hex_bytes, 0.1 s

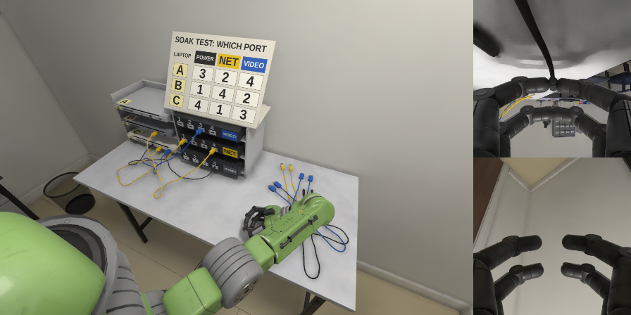R 572 397 177, 53 79 31, -50 0 86, 20, tips 18 -18 131, 18 18 130, -18 18 131, -18 -18 131. L 34 657 380, -77 62 14, -19 0 -98, 5, tips 18 11 130, 18 -10 130, -18 -5 129, -18 6 130. Base. Head 25 41. Camera 1499, 0 66 75, 100 0 0

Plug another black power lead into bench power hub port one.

800800800800800800D5B8008008008008008008008008008008008007AD7DE83582D7FE825FFF800800800800800800800800800800800800800800800800800
